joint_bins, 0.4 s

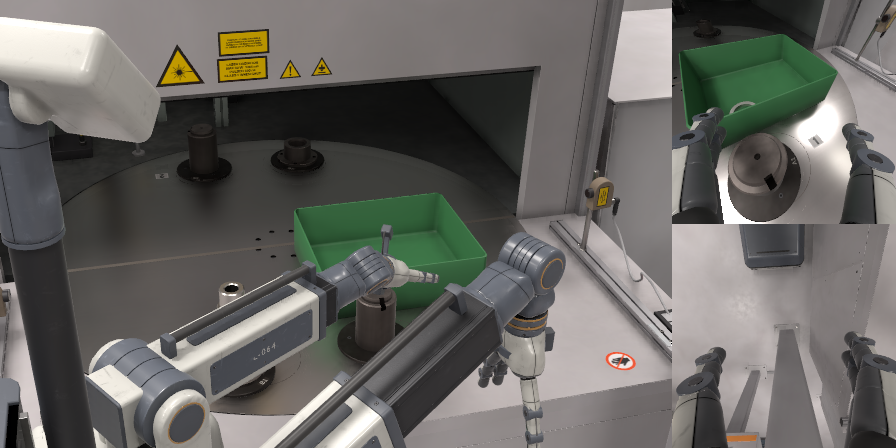R joints -26 110 162 0 -110 -64, 545 67 255, 0 0 -100, 0 100 0, 126, tips 0 -75 146, 12 74 147, -12 74 147. L joints 31 90 14 -36 -40 134, 536 568 173, 46 72 -52, 84 -54 0, 126, tips 0 75 145, 12 -74 147, -12 -74 147. Torso joints 692. Camera 55 -813 1113, 22 84 -50, 97 -25 1

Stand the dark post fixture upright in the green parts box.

128 128 128 128 128 128 255 128 128 128 128 128 128 128 128 128 121 125 128 96 100 177 255 128 128 128 128 128 128 128 128 128 128
